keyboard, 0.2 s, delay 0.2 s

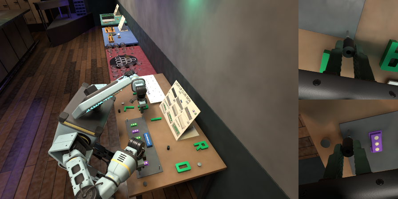R -80 916 510, 1 100 0, -27 1 96, 18. L -80 917 1010, -1 100 0, -27 0 96, 18. Base. Camera 1018, -1 62 78, 100 2 0

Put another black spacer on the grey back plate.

R> d1 f12 w1 x17 L> d1 f12 x18
